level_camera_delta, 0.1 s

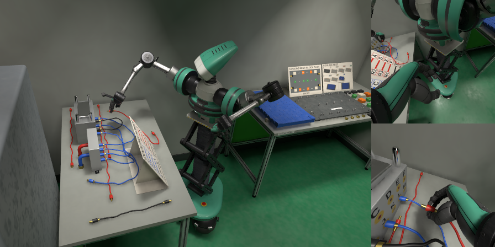R -462 1094 1729, -32 95 1, -13 -5 99, 13, tips 15 31 124, 24 59 125, 7 60 125, -11 43 56, -22 42 51. L 296 951 1293, 38 92 13, 51 -9 -86, 29, tips 15 -25 124, 24 -69 125, 7 -68 125, -10 -40 66, -21 -39 60. Base. Camera 2093, 4 56 83, 100 -8 0

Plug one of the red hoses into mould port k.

R473546504500484501487t502519494i498489496m499492497r500500500l501499500 L500500500500500500501t500500500i500500500m500499500r500500500l500499499 B500500500
